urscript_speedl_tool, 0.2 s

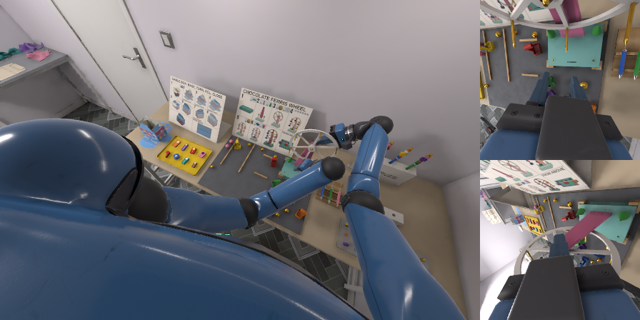R 356 576 477, -66 71 26, 63 71 -32, 0. L 282 648 357, -6 90 44, 77 32 -56, 43. Base. Camera 823, 0 84 55, 100 0 0

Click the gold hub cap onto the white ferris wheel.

speedl(in_tool([0.000, 0.000, 0.000, 0.00, 0.00, 0.00]), a=5) # right
rq_move(255) # right
speedl(in_tool([-0.061, 0.084, 0.060, -0.35, -0.55, -0.21]), a=5) # left
rq_move(140) # left
set_base([0.000, 0.000, 0.00])
